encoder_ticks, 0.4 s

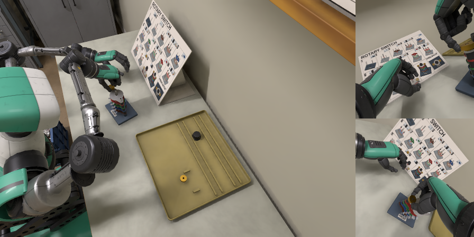R joints 152 14 -86 101 91 -85 75, 487 106 128, 0 0 -100, 97 25 0, 7, tips 7 31 124, 18 61 126, 6 45 71, -10 41 63, -22 40 57. L joints 112 98 -78 134 76 -21 34, 570 224 78, 50 -43 -75, -75 22 -63, 20, tips 15 -30 124, 21 -64 125, 4 -65 125, -12 -65 122, -27 -67 109. Torso joints 48. Base. Camera 432 -577 806, 27 51 -82, 89 -45 2
3772,2202,1064,3194,3085,1085,2905,7,7,31,124,18,61,126,6,45,71,-10,41,63,-22,40,57,3328,3158,1166,3570,2911,1812,2436,20,15,-30,124,21,-64,125,4,-65,125,-12,-65,122,-27,-67,109,48,0,0,2048

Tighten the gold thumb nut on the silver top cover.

3773,2202,1065,3194,3086,1083,2906,6,16,28,124,15,63,126,6,45,71,-10,41,62,-22,40,57,3328,3159,1166,3571,2911,1812,2436,20,15,-29,124,21,-64,125,4,-64,125,-12,-65,122,-27,-67,109,48,0,0,2048
